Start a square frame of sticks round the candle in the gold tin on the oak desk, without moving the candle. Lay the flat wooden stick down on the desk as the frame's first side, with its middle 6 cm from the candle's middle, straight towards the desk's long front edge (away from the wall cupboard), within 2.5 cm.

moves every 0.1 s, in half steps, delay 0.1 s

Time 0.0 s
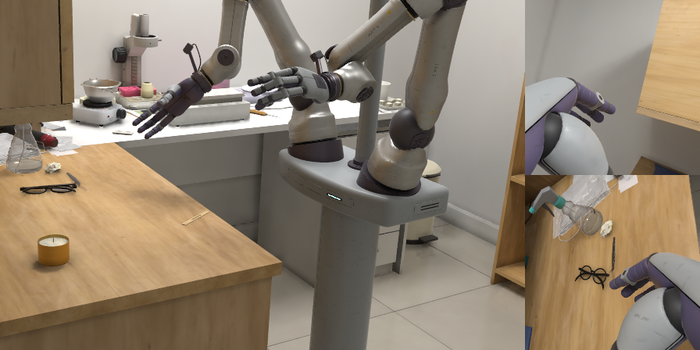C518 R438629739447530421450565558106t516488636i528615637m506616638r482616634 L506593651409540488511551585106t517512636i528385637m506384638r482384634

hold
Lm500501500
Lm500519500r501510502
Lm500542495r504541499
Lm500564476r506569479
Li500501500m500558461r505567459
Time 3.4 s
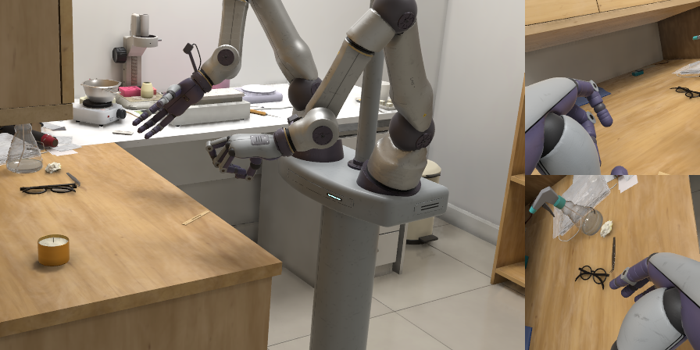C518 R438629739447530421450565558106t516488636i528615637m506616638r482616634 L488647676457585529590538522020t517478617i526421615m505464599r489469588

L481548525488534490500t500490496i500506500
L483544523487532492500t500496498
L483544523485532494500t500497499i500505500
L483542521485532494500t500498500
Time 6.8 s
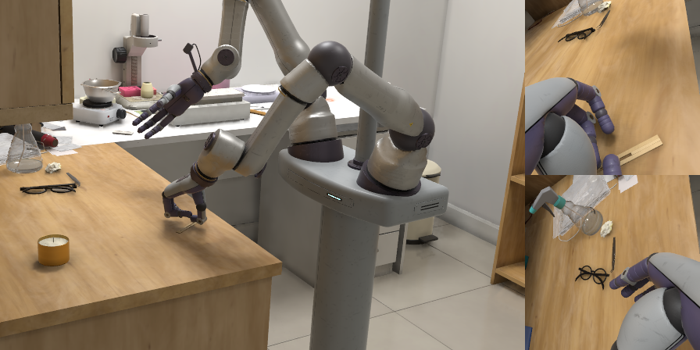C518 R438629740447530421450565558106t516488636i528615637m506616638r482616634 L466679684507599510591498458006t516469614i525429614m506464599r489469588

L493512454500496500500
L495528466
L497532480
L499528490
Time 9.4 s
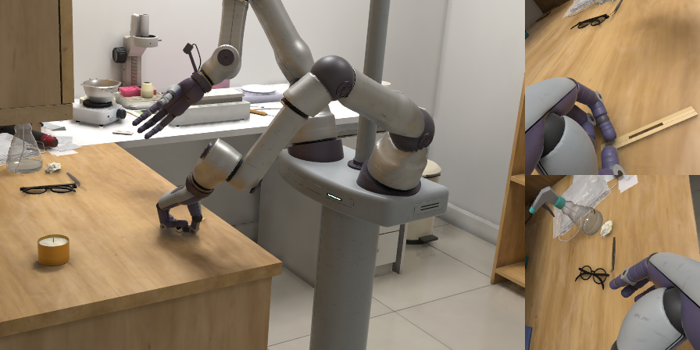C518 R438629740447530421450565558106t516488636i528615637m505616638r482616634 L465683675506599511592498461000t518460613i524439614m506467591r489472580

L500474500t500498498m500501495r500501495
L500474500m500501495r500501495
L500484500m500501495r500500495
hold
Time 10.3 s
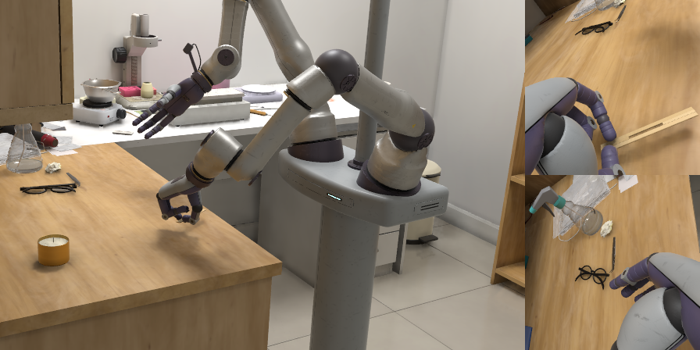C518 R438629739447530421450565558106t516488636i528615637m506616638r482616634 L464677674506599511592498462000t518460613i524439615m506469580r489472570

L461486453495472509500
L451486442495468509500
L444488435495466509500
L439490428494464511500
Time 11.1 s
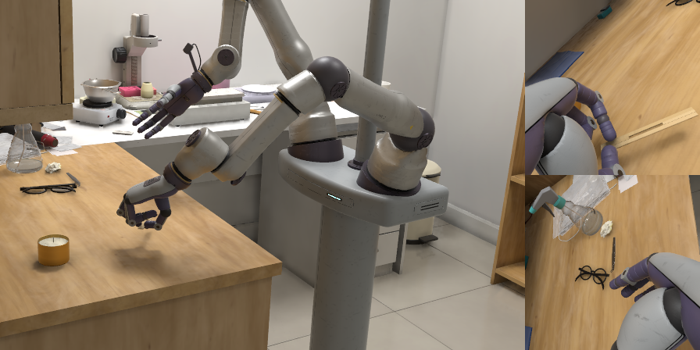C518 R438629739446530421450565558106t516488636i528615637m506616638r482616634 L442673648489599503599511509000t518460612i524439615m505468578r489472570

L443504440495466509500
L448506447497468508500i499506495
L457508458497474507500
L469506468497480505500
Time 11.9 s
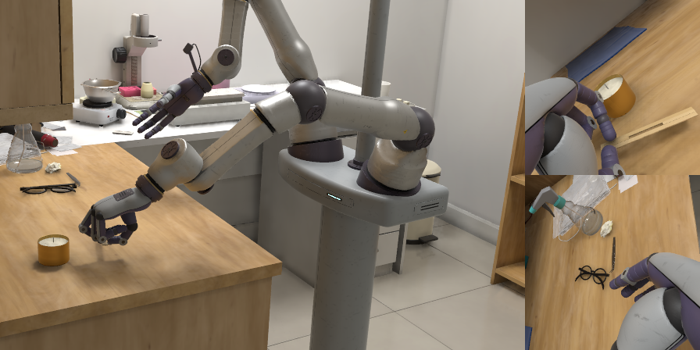C518 R438629739447530421450565558106t516488636i528615637m505616638r482616634 L428675633481598496590519538000t518460612i524439614m506468578r489472570

hold
L498500498500498502500
L490504485500488502500
L482510472503478504500
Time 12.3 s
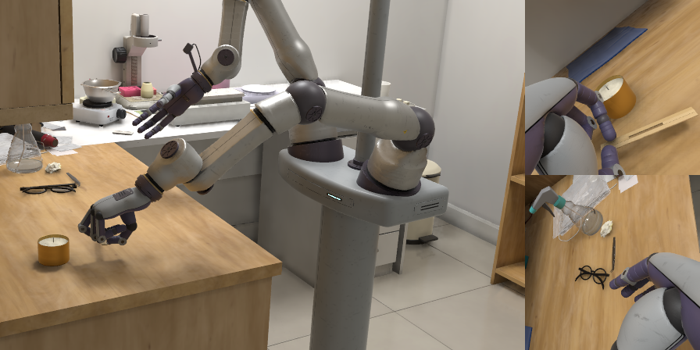C518 R438629739447530421450565558106t516488636i528615637m506616638r482616634 L427675632481598496590519540000t518460612i524439614m505468578r489472570

L478518471503474504500
L480522473501474504500
L483524480501482504500
L488524486500490502500
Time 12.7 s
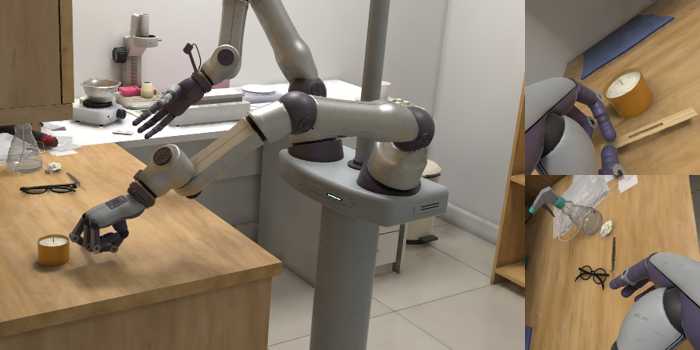C518 R438629740447530421450565558106t516488636i528615637m506616638r482616634 L423679626479598494580521556000t518460612i524439614m506468578r489472570

L493520491
L493514497
L498506498498498500500
L498504500
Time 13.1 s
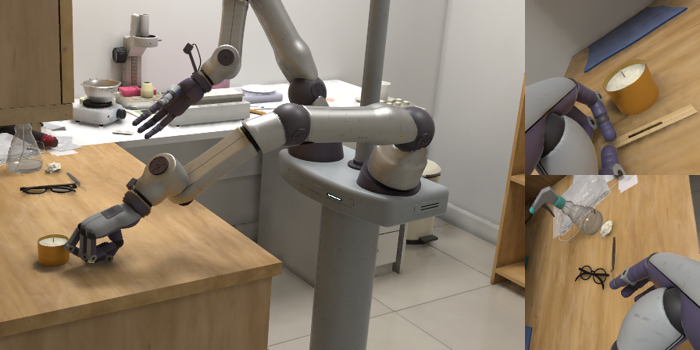C518 R438629740447530421450565558106t516488636i528615637m505616638r482616634 L422682625479597494579521558000t518460612i524439614m505468578r489472570

hold
Lt500499499
Lt501499500i500505496
Lt500499500i500502499
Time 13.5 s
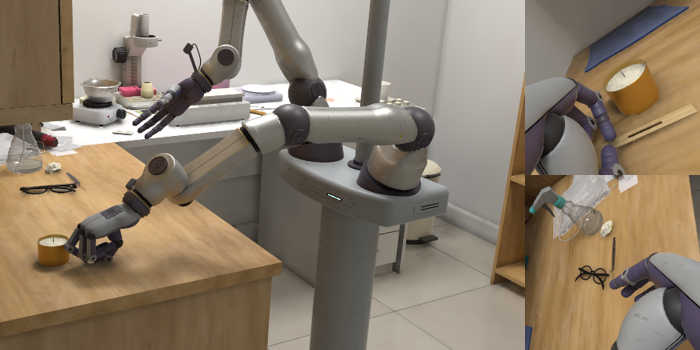C518 R438629740447530421450565558106t516488636i528615637m505616638r482616634 L422682625479597493578521558000t518460612i524439615m506468578r489472570

Lt500501500i500499500
Li500498500
Lt500503500i500497500
Lt500504501i500497500
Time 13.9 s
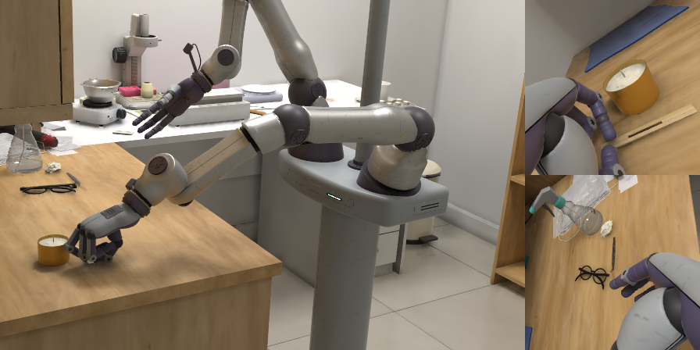C518 R438629740447530421450565558106t516488636i528615637m506616638r482616634 L422682625479597493578521558000t518460612i524437614m506468578r489472570

Lt500507501i501495500m500500503r500500503
Lt500508503m500498510r500499509
Lt499508503m500498510r500499512
Lt499506501m500497510r500498511
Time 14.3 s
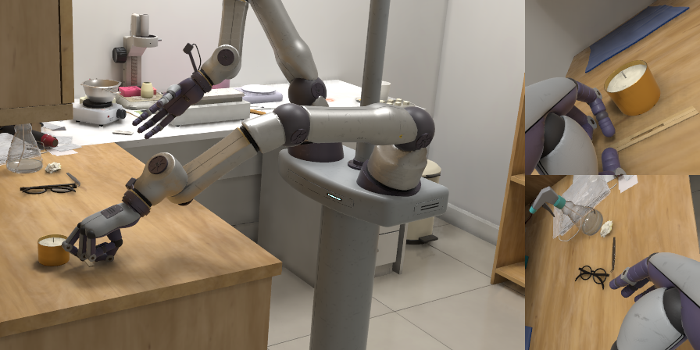C518 R438629740447530421450565558106t516488636i528615637m506616638r482616634 L422681625479597493578521558000t518465613i525432614m506467585r489472577

L500506500m500497509r500498508
L500496502m500498508r500499505
L503482504498500500500t499502500m500499506r500499503
L507470507490500499500t499501499
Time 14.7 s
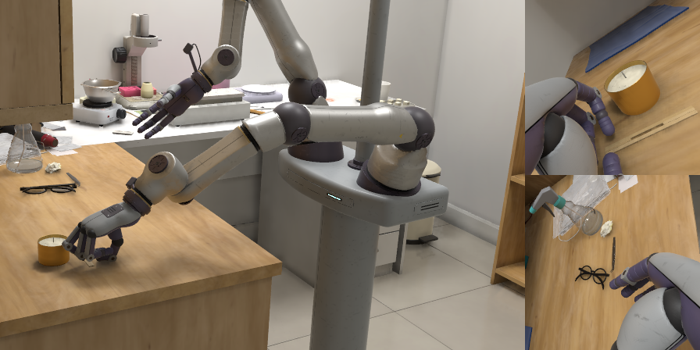C518 R438629739447530421450565558106t516488636i528615637m505616638r482616634 L422681625479598493578521558005t517470613i525432614m505464596r489470587

L514462510482498499500t500502500i500495500
L522458515473498498500t501501500r500500501
L529452522469498498500
L536450527467496499500t500505502i500493500
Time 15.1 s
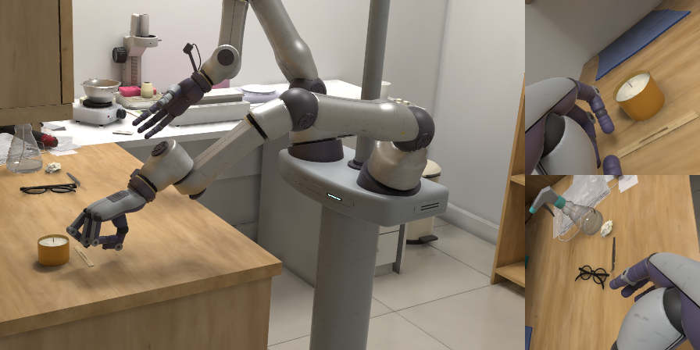C518 R438629739447530421450565558106t516488636i528615637m506616638r482616634 L426672627480595477578529556009t517471613i525428615m505464598r489469588

L545450534465496497500t500502501i500497500
L554450537465496497500t500506503i501493500
L560452540467496497500t500502501i500498500
L564456539469496494500t500507503i501493502
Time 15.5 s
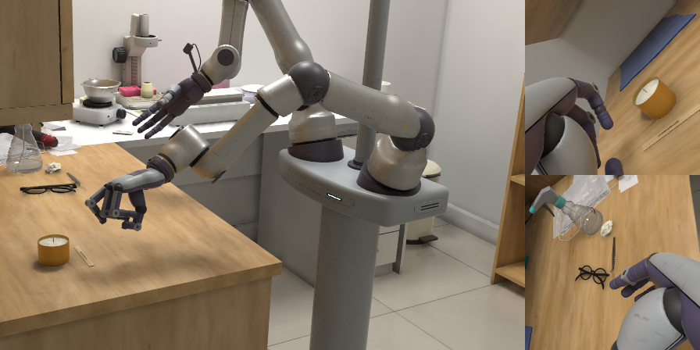C518 R438629739447530421450565558106t516488636i528615637m506616638r482616634 L436661633481586453576543549017t517476615i526421615m505464598r489469588

L564460539471496494500t500511510i501490513
L556468534475496496500t500513517i501484523
L544478526481496497500t495515517i501484519
L526488512t499517511i501487509
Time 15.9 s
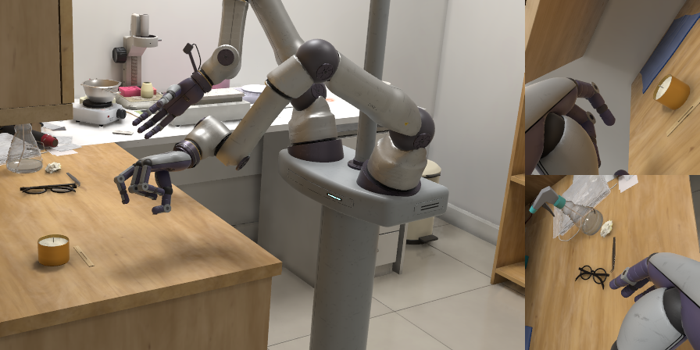C518 R438629740447530421450565558106t516488636i528615637m506616638r482616634 L449652641484576437576551541037t517489629i526406634m505464598r489469588

Lt501517505i502485502
Lt501514500i501490500
Lt501508499i501491499
Lt500505499
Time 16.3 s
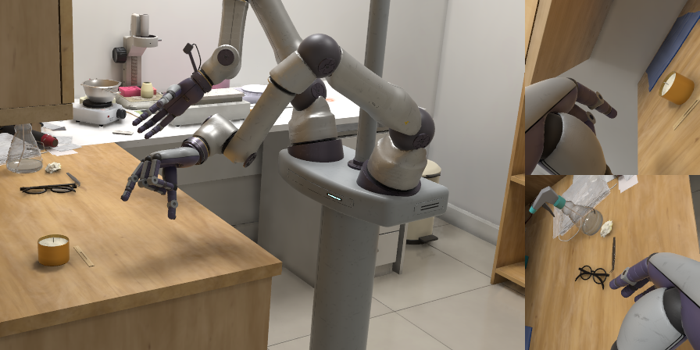C518 R438629740447530421450565558106t516488636i528615637m505616638r482616634 L451651642485574435576551541066t516509637i528390638m506464598r489469588

hold
hold
hold
hold
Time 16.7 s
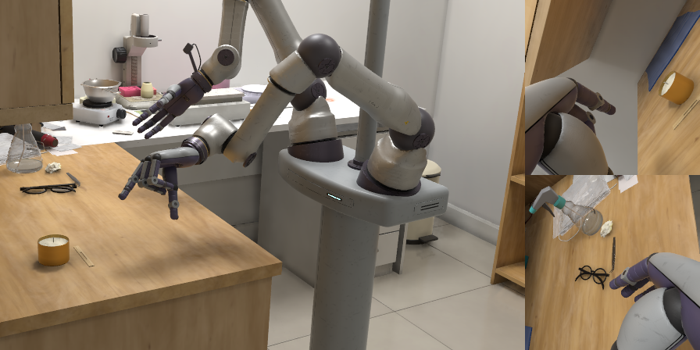C518 R438629740447530421450565558106t516488636i528615637m506616638r482616634 L451651642485574435576551541071t516512636i528386638m506464598r489469588

hold
hold
hold
hold
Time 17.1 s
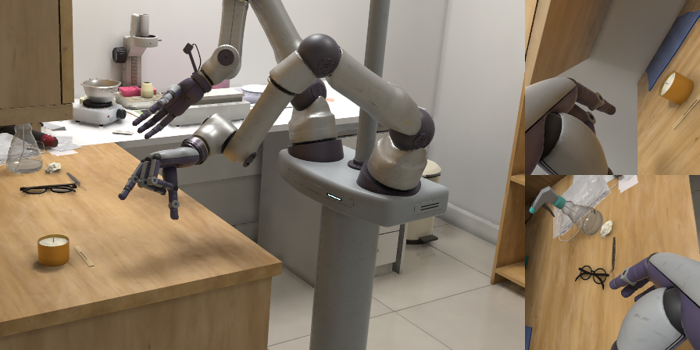C518 R438629740447530421450565558106t516488636i528615637m506616638r482616634 L451651642485574435576551541071t516513636i528386638m505464598r489469588

hold
hold
hold
hold
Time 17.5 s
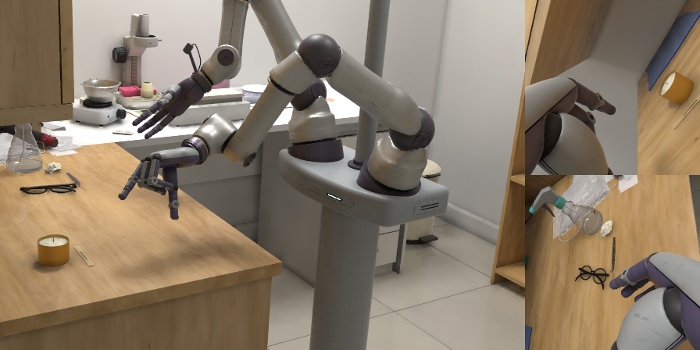C518 R438629740447530421450565558106t516488636i528615637m506616638r482616634 L451651642485574435576551541071t516513636i528386638m505464598r489469588

done
